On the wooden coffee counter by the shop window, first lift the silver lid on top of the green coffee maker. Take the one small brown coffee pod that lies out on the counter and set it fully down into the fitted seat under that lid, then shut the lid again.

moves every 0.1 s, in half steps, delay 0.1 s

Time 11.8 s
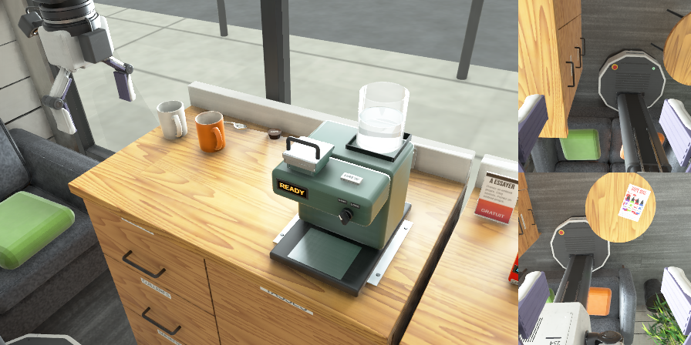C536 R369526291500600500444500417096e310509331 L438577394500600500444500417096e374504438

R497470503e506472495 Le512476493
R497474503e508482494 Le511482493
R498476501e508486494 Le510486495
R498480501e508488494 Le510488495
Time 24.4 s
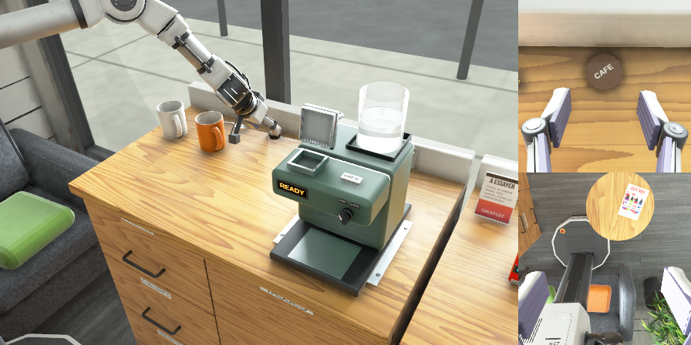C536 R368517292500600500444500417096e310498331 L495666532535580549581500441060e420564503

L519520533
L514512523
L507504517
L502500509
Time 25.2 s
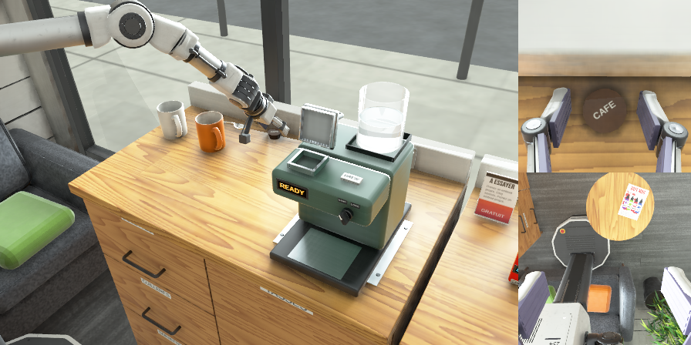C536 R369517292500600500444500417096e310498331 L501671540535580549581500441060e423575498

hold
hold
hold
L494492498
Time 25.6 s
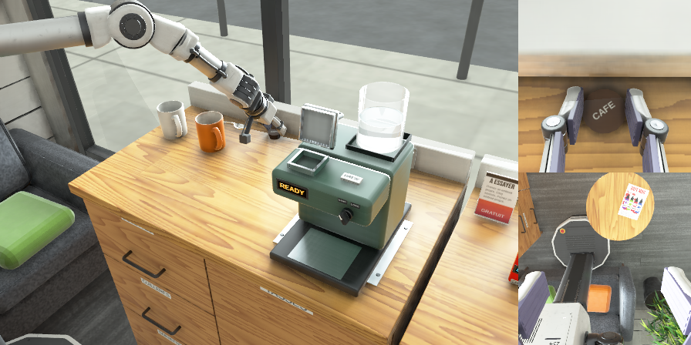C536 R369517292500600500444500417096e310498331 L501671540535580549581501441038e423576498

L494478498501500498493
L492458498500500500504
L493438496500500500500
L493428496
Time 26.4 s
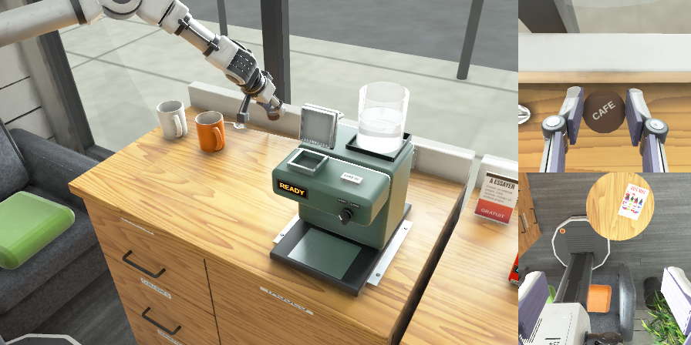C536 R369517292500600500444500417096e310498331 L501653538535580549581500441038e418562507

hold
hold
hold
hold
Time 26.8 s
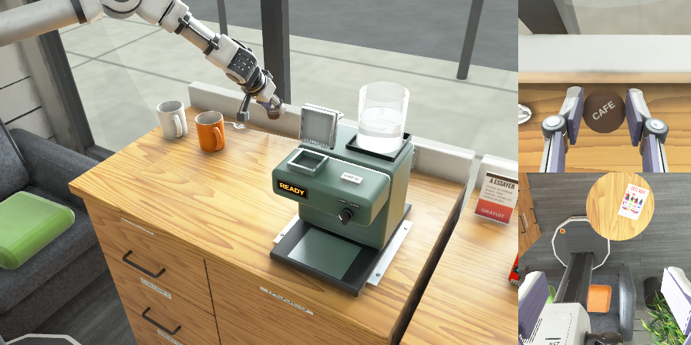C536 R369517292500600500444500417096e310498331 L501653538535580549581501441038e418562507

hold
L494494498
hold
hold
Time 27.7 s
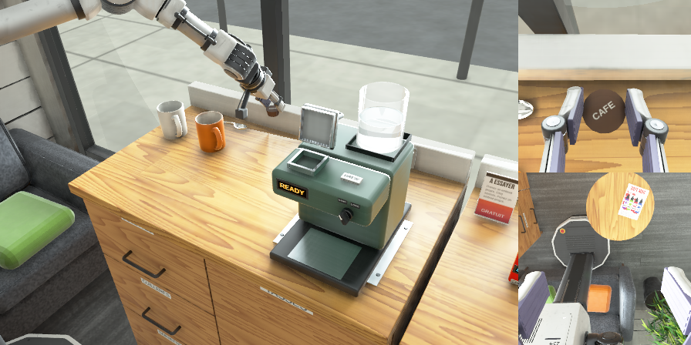C536 R369517292500600500444500417096e310498331 L500648535536580549580500440038e416558509

L476426411
L474434405499504502500
L475440403499504502500
L473442402
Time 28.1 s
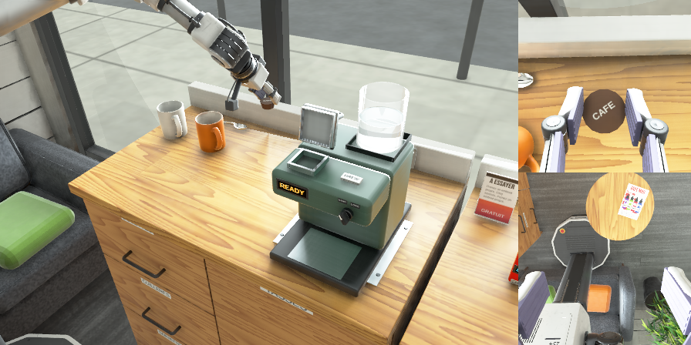C536 R369517292500600500444500417096e310498331 L497634518537580548579500438038e412547511

L474444398500504500500
L475448394
L480452392499504502500
L485454391499504502500
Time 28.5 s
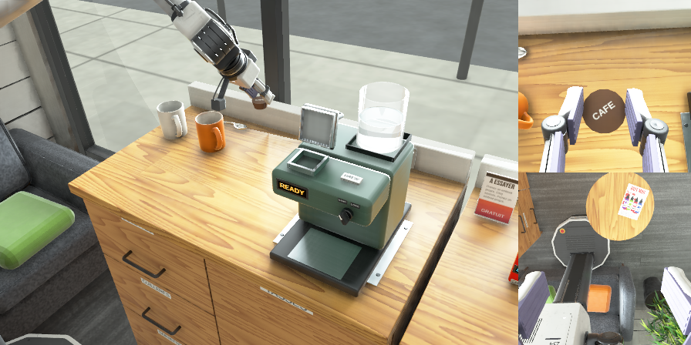C536 R369517292500600500444500417096e310498331 L492623497539579547577500436038e412536501

L487460390498504501500
L491462391498504501500
L495464390498504499500
L500466389498504499500
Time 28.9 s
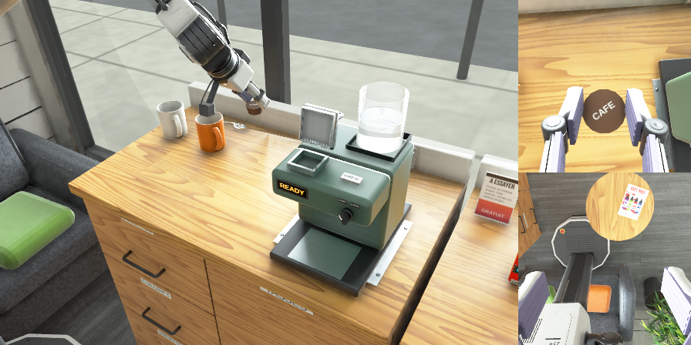C536 R369517292500600500444500417096e310498331 L491615475540579546575501434038e413525482

L507472387498506501500
L512474383
L522480385500504500500
L531484390500506500500
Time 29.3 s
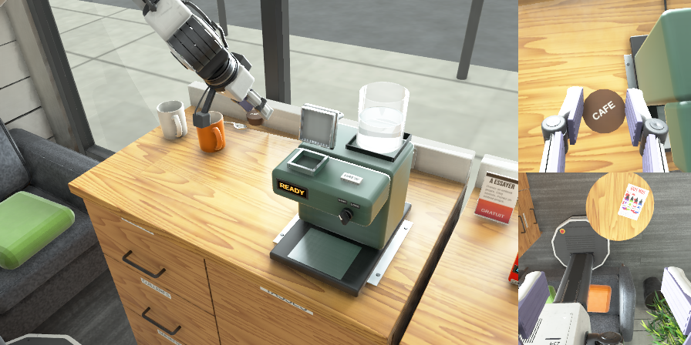C536 R369517292500600500444500417096e310497331 L493609452540580545574501432038e412521458

L548492397498506499500
L560498405496506499500
L562508425
L557512444499506498500
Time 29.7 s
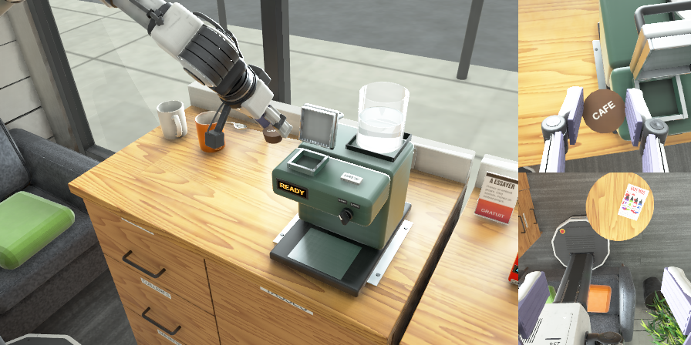C536 R369517291500600500444500417096e309497331 L502607430541580544572501430038e414531438

L544514465
L529510480
L513504491
hold
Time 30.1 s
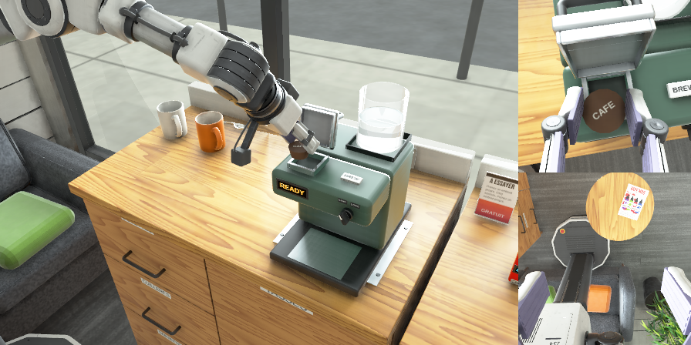C536 R369517292500600500444500417096e309497332 L513609422542580543570501429038e419546431

hold
hold
hold
hold
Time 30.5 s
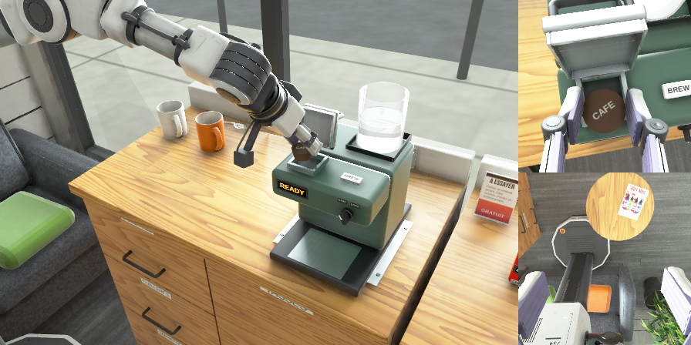C536 R369517292500600500444500417096e309497332 L513610421543580542570500429038e419547430

hold
L497500503
hold
hold
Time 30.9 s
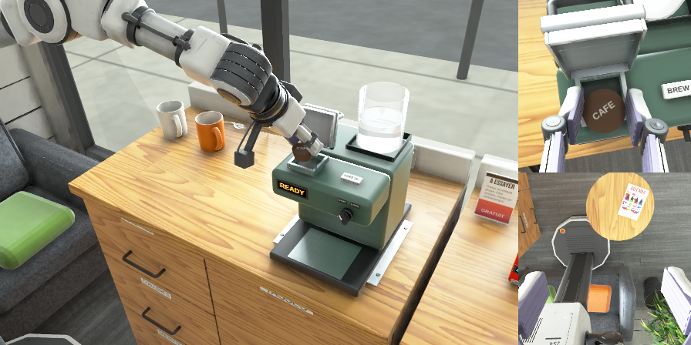C536 R369517292500600500444500417096e309497331 L514610421543580542570500429038e419547430

hold
L500504506500498500500
L505510512
L505516512500498500500
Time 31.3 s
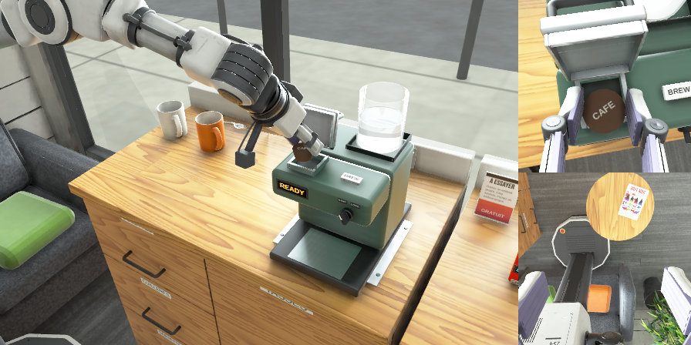C536 R369517292500600500444500417096e309497331 L514610422542580542570500429038e420549430

L504518507
L500518506
L499514504501500498500
L499512504
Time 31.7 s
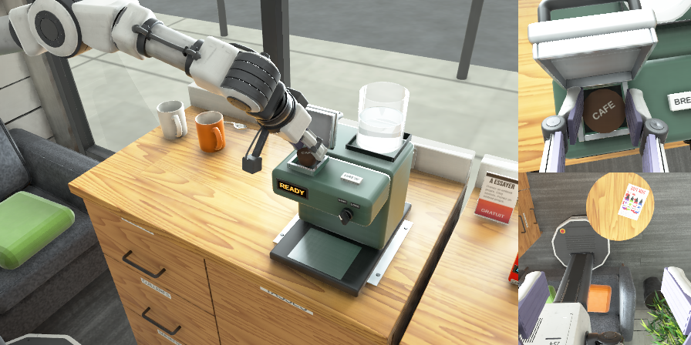C536 R369517292500600500444500417096e309497331 L516614423542580543571501430038e421553431

L500512506
hold
L498502506
hold
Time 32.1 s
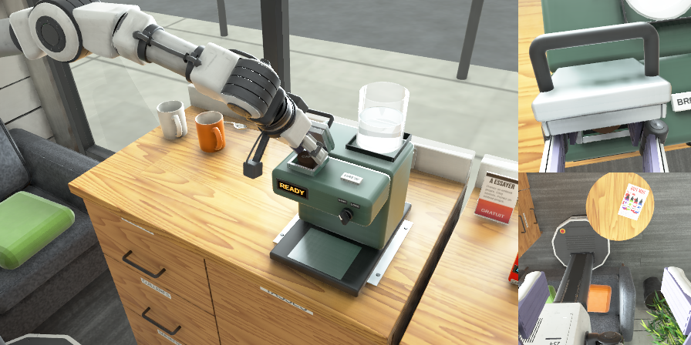C536 R369517291500600500444500417096e309497331 L516616423542580544571501430038e421555430

hold
L496500505500500500540
L496500505500500500540
L496500505500502500540
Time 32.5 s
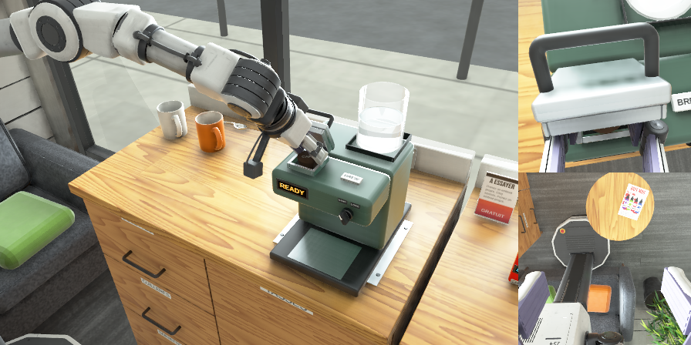C536 R369517291500600500444500417096e309497331 L516616423542580544572501430039e421555430

L493500508500500500537
hold
L490492505
L494486505499498496500
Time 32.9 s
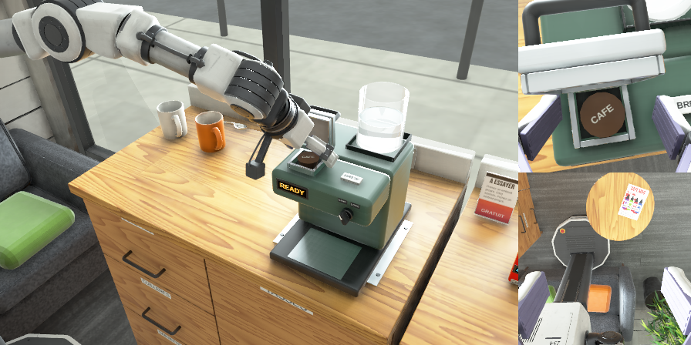C536 R369517292500600500444500417096e309497332 L517616424542580543571501430085e421554431

L501466504499496489500
L506446514498494485500
L514434529497492482500
L517442541497492482500
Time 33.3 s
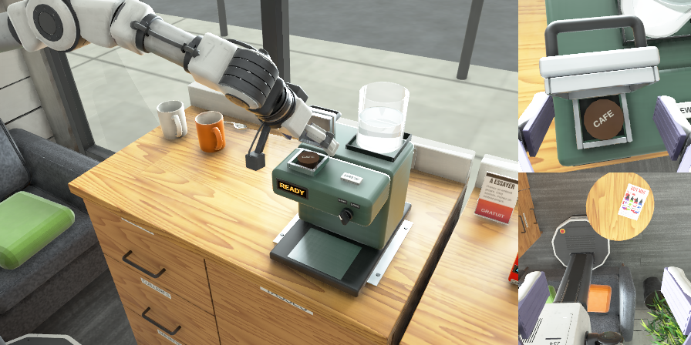C536 R369517291500600500444500417096e309497331 L517610426546577544573495432087e420550432

L516458544500494487500
L514474536500498492500
L509486519
L502494507
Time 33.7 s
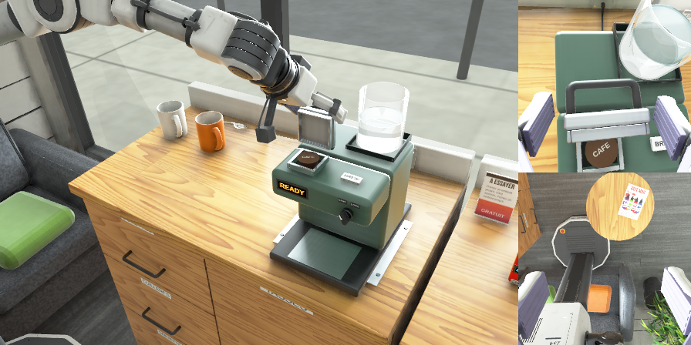C536 R368517292500600500444500417096e309497331 L522601433551573545575488435087e421545437

hold
hold
L491496502500500500483
L493496502
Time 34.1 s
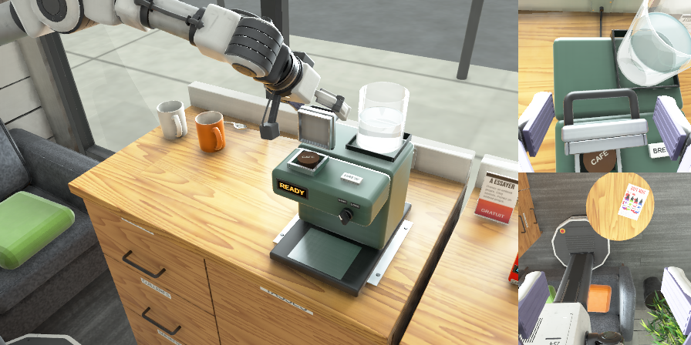C536 R369517292500600500444500417096e309497331 L523601434551573545575488435087e421546437

hold
hold
L491500502500498500497
L485500493498498501500
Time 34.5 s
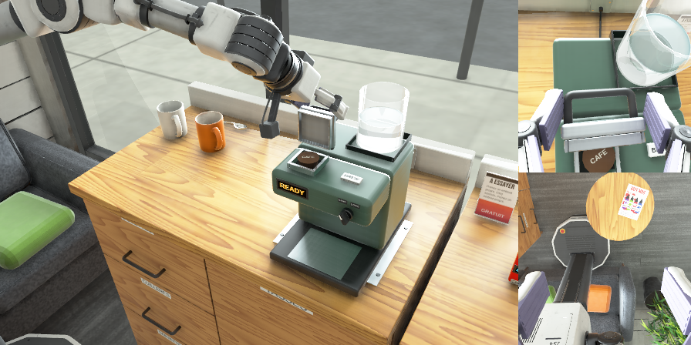C536 R369517292500600500444500417096e309497331 L523600434551573545575487435071e421546437

L478498483497500503500
L471502472494500505500
L465506464493500504500
L462512459493500504500
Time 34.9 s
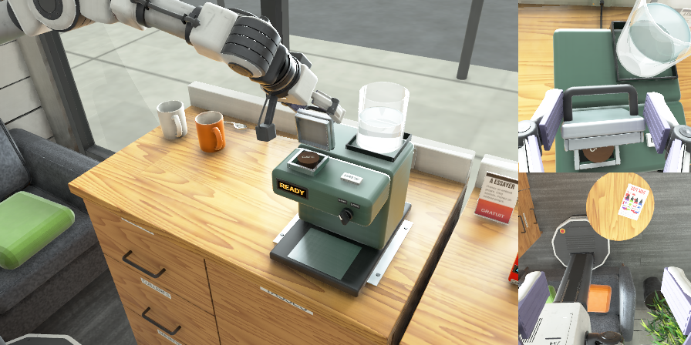C536 R369517292500600500444500417096e309497332 L520601431550575544575488435071e420544436

L462520459490500505500
L463526462490498505500
L468532467491498503500
L476538474491500503500
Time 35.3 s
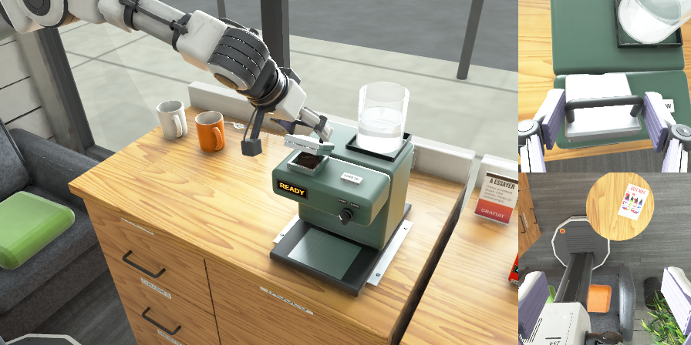C536 R369517292500600500444500417096e309497332 L514605422547579540576487436069e418542433

L482538482492500506500
L486536490493500504500
L490540493493500504500
L492536498
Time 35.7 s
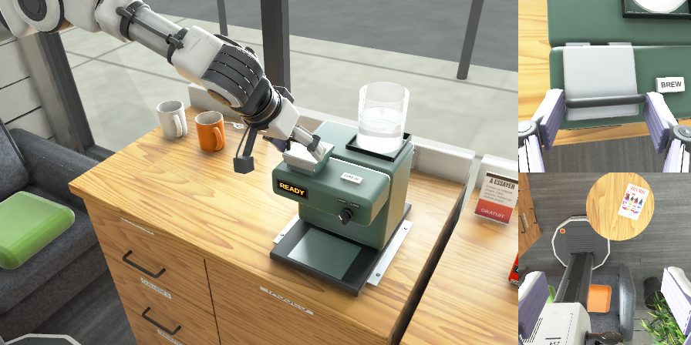C536 R368517292500600500444500417096e309497331 L511612418545582536576485437071e418543431

L496530501498498506500
hold
L496516505499500502507
hold
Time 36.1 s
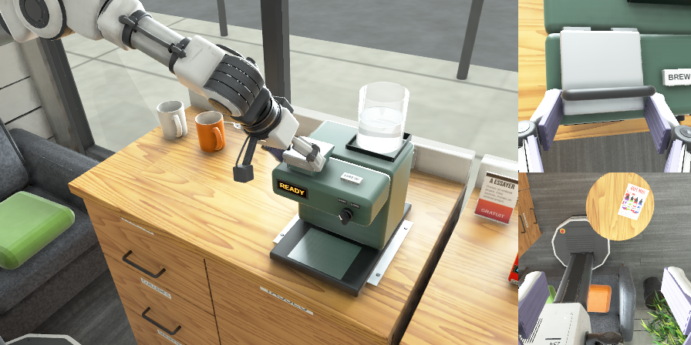C536 R368517291500600500444500417096e310498331 L511616417544583534577486437072e419546430

L498508506499502502506
hold
hold
hold
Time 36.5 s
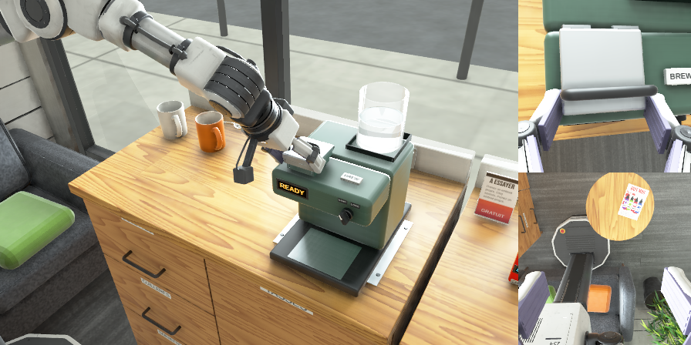C536 R368517292500600500444500417096e310497331 L511617417544583534577485437072e419546431

hold
L498508506500500500524
hold
L498504506
hold
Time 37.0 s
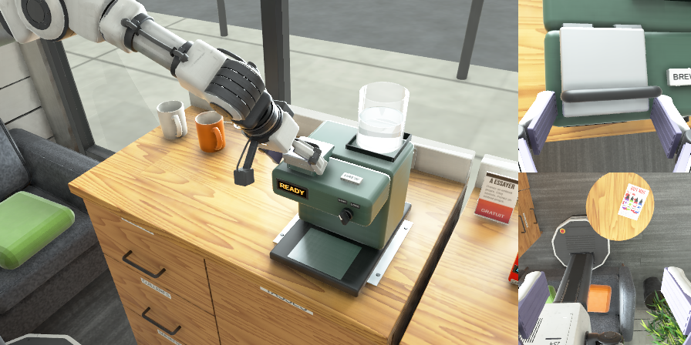C536 R369517292500600500444500417096e310498331 L511618418543583534577485438092e419546431

L487484496
L475464484
L463442470
L451426460
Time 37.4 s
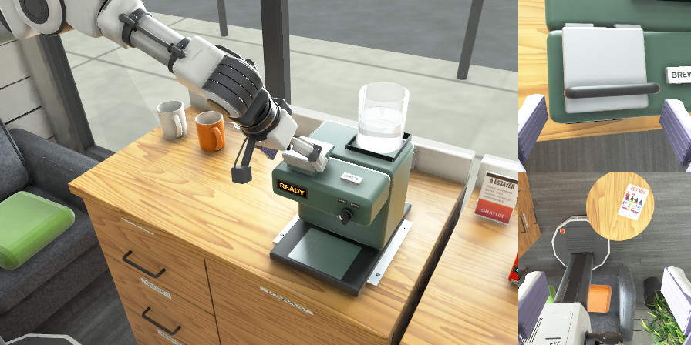C536 R369517292500600500444500417096e309497332 L510615416544583534576485437096e418543431

L446422457
L447426461
L460448473
L481474488
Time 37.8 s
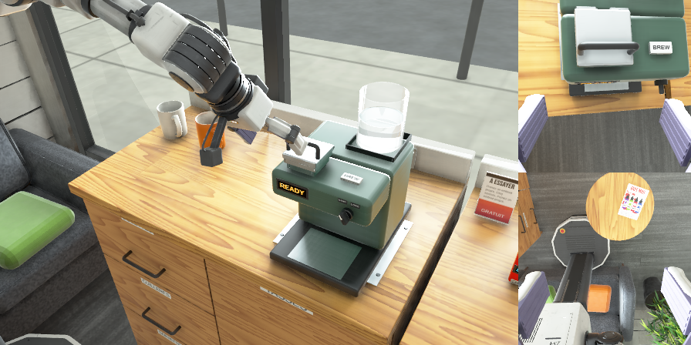C536 R369517291500600500444500417096e309497331 L500600408544583534576485437096e410530427

L494494498
hold
hold
hold
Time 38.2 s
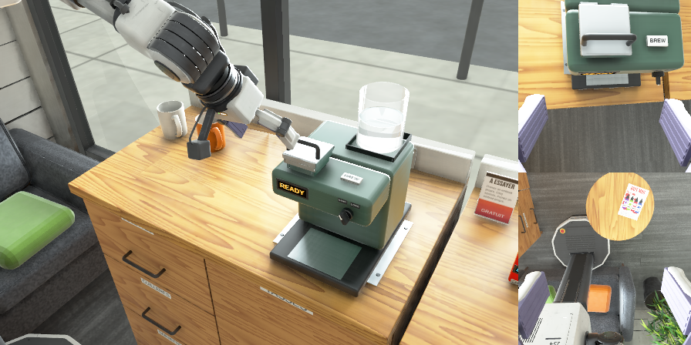C536 R369517292500600500444500417096e310497331 L498597406544583534577485437096e408528426

hold
hold
hold
hold
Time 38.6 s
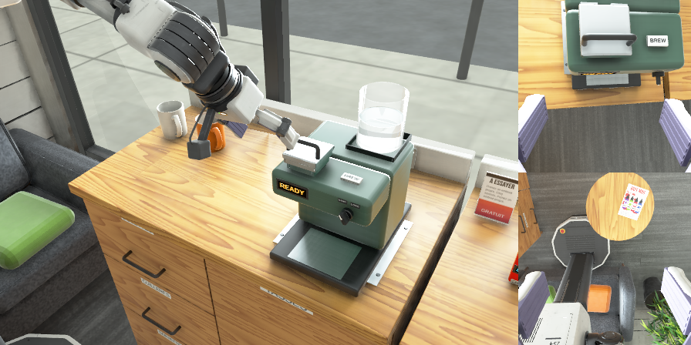C536 R369517292500600500444500417096e309497332 L498597406544583534577485437096e408528426

hold
hold
hold
hold
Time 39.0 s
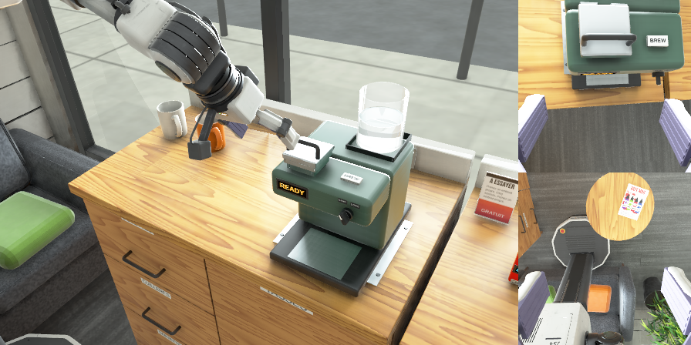C536 R369517292500600500444500417096e309497331 L498597406544583534577485437096e408528426

hold
hold
hold
hold
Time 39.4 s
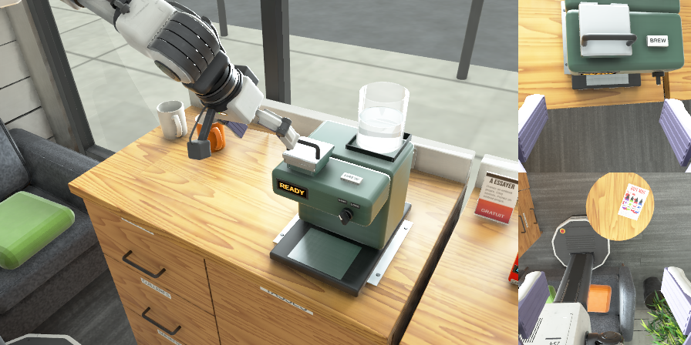C536 R369517292500600500444500417096e309497331 L498597406544583534577485437096e408528426

done
